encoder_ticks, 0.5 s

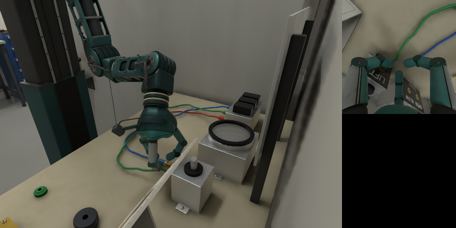R joints 21 15 88 -33 -77 -120, 478 -209 57, 9 -2 -100, -19 98 -3, 24, tips 0 -21 137, 18 10 137, -17 10 136. Torso joints 841. Base. Camera 669 -585 429, -35 80 -48, 92 40 -1
2282,2224,3053,1670,1168,680,24,0,-21,137,18,10,137,-17,10,136,841,0,0,2048

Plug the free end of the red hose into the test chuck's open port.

2134,2117,3252,1603,973,764,41,0,-29,136,25,15,136,-25,14,136,841,0,0,2048
